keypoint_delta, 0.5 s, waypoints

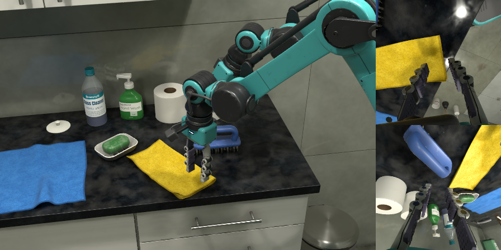R 44 695 1191, -41 89 17, -70 -20 -68, 30. L 6 778 998, -4 100 3, 66 5 -75, 44. Camera 845, -1 54 84, 100 3 0

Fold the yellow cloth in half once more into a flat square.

R500500500 L496549499500500500499500499
